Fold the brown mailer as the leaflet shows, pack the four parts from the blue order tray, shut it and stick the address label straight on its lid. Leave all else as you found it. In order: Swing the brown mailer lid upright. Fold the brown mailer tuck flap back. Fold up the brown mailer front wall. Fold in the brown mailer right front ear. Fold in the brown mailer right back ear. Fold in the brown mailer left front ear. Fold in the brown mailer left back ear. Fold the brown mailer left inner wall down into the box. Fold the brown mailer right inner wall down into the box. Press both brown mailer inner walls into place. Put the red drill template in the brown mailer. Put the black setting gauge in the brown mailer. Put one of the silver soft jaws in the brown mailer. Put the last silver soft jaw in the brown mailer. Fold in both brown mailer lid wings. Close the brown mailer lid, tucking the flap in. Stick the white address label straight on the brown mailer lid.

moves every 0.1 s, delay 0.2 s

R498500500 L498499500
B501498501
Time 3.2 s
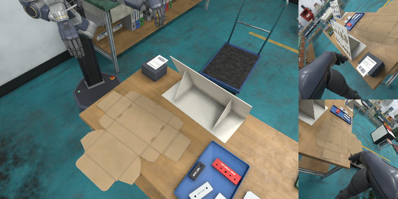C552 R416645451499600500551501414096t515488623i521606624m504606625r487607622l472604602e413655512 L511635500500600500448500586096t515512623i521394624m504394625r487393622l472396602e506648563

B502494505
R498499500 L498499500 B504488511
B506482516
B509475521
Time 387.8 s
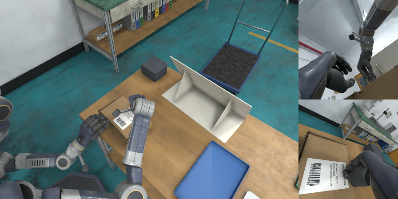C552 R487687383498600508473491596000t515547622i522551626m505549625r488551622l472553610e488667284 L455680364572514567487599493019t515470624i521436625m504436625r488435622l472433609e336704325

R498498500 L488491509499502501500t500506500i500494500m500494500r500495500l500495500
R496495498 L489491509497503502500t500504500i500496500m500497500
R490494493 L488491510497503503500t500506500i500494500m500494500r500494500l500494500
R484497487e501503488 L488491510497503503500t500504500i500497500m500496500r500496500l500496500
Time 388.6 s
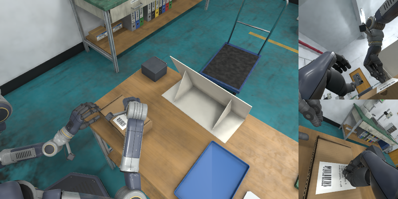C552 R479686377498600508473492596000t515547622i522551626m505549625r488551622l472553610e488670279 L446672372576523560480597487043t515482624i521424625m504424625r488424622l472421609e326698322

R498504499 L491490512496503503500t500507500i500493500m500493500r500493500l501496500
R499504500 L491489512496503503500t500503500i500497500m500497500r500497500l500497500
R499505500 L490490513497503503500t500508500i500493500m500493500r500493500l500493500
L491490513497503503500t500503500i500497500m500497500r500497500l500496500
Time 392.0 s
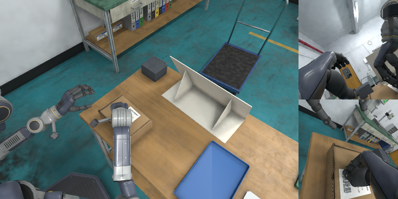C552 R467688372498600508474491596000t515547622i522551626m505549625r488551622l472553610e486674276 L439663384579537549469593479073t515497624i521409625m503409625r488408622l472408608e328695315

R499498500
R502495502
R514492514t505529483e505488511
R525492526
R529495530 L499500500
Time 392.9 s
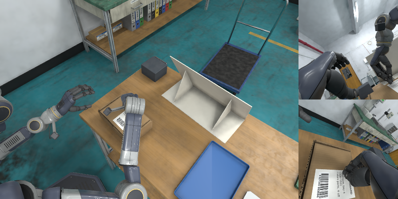C552 R481685386498600508473492596000t515547622i522551626m505549625r488551622l472553610e487667287 L439663384579537549469593479073t515497624i521409625m503409625r488408622l472408608e328695315

R499503500t504522489
Rt505530482i497479489m500491495
Rm500491495
R500498499t506529483
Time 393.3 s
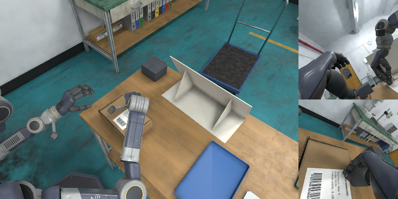C552 R482687387498600508473491596000t514547622i521552626m505549624r488551622l472553610e487667288 L438663384579537549469593479073t515497624i521409625m503409625r488408622l472408608e328695315

R502495497t506527485i498480491m501492496
R507493492t506524486i498481491m502493496e504494493
R512494486t505521489i498483492m502494497
R515498482t505519490i498484493
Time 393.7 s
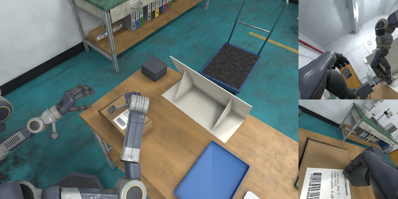C552 R483686386498600508473492596000t513549622i521552626m502549624r488551622l472553610e488666286 L439664384579537549469593479073t515497624i521409625m503409625r488408622l472408608e328695315

R514502483t505522488i497483492m501493496
R509504489t505523487
R503505495t505524487i497482491
R500504499
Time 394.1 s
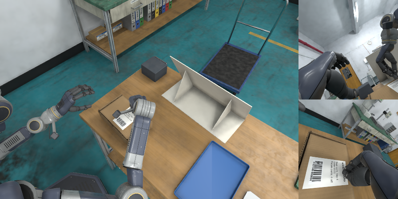C552 R489686379498600508474491596000t514549622i522551626m503549624r488551622l472553610e488667281 L439663384579537549469593479073t515497624i521409625m503409625r488408622l472408608e328695315

R499503500i498481491
Rt506525486i498480491m502492496
R499502499i498481491
Rt505524486m501492496
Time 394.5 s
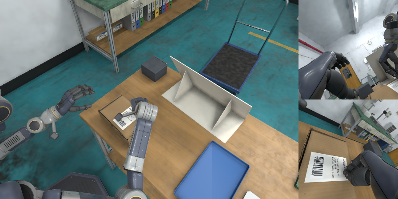C552 R490687379498600509473491596000t513549622i522551626m503549624r488551622l472553610e488668281 L438663384579537549469593479073t515497624i521409625m503409625r488408622l472408608e328695315

hold
Rt505525486
Rt505523487i497482492
Rt505522488i497483492
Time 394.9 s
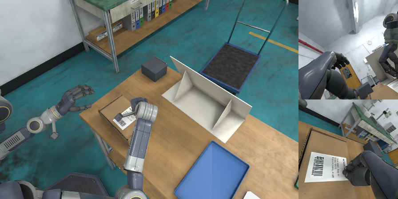C552 R490687379498600509473491596000t514550622i522551626m504549625r488551622l472553610e488668280 L439663384579537549469593479073t515497624i521409625m503409625r488408622l472408608e328695315

Rm501493496
R499501500t505520490i497484493m501493497 Lt500505500i500495500m501495500r500495500l500496498
R499498499t505521489 Lt500513499i500490500m501487500r500489500l500490495
R499494499 Lt500514499i500486499m500486500r500487500l500489495
R499490499t504515492i497487494m501495497 Lm500490500r500490499
R500486498501501500500t503514493i497488494
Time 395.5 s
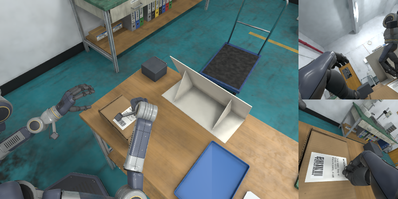C552 R490686378498600508473492596000t514550622i522551626m504550625r488551622l472553610e488668281 L439663384579537549469593479096t515509624i521399625m504398625r488398622l472399604e328695315

R502482494503504500500t503506497i498493497m500500499r500503500l500503500
R506479488506507500500t502496501i500499499m500503500r500504500l500504500
R511477482507508500500t501481502i500511500m500513500r500514500l500513500e502500478
R513477477507507501500t501488502i500503499m500506500r500504500l500504500
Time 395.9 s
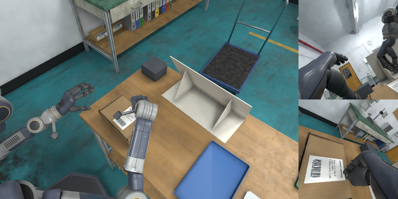C552 R491679376499599513479487597000t514549622i521553626m504551625r488553622l472555609e489667277 L439663384579537549469593479096t515512623i521394624m504394626r488393621l472396602e328695315

R513479475506507501500t501483503i500513501m500508500r500509500l500508500
R512482474506507501500t500494501i500504500m500504501r500502500l500503500
R511484474506507501500t500488500i500511499m500512500r500509500l500511500
R511486473506507500500t500497500i500501499m500504500r500502500l500503500
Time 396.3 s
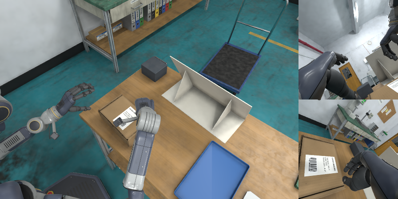C552 R497669366500597523490477597016t515532624i521564626m504561625r488563622l472564610e488669267 L439663384579537549469593479096t515512623i521394624m504394626r488393621l472396602e328695315

R511488471506507500500t500491500i500509500m500510500r500509500l500509500e493508474
R512489470506507501500t500496500i500503500m500503500r500504500l500503499
R513489468506507501500t500488500i500511500m500511500r500511500l500511499
R513490466506507501500t500497500i500502500m500502500r500503500l500503500
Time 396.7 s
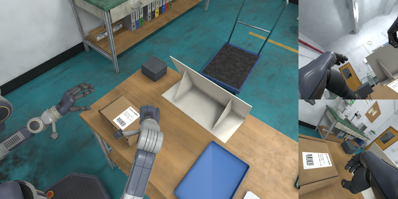C552 R503664353502594533501467595033t515523624i521571626m504571625r488571622l472573610e485673255 L439663384579537549469593479096t515512623i521394624m504394626r488393621l472396602e328695315

R514492464506507500500t500490500i500509500m500510500r500510500l500509500
R512494467505506500500t500485500i500515500m500515500r500514500l500514499e487510478
R506496481503504500500t500477500i500523500m500521501r500522500l500520496
Rt501476499i500524499m500524500r500524500l500520493
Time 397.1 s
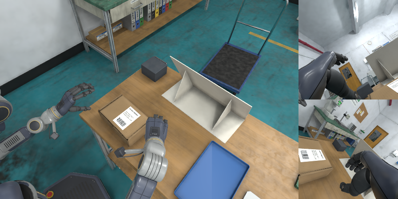C552 R509660338506591541511459590055t515512625i521581626m504582625r488582622l472584609e479678246 L439663384579537549469593479096t515512623i521394624m504394626r488393621l472396602e328695315

Rt501483498r500516499
Rr500509499
hold
Rm500501500
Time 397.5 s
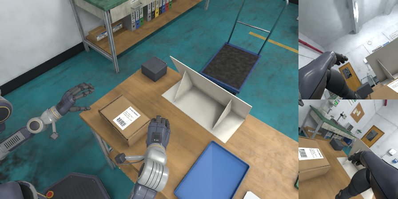C552 R509660337506591542512458590096t515488623i521605624m504605626r488605622l472604603e478679245 L439663384579537549469593479096t515512623i521394624m504394626r488393621l472396602e328695315

hold
hold
hold
hold
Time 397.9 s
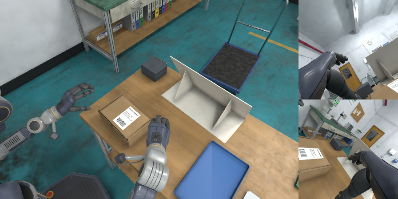C552 R509660337506591541512458590096t515488623i521605624m504606626r487607622l472604602e478679245 L439663384579537549469593479096t515512623i521394624m504394626r488393621l472396602e328695315

hold
hold
hold
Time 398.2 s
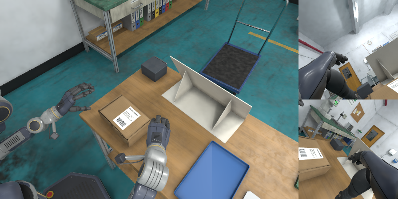C552 R509660337506591541512458590096t515488623i521605624m504606626r487607622l472604602e478679245 L439663384579537549469593479096t515512623i521394624m504394626r488393621l472396602e328695315

hold
hold
hold
hold
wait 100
done
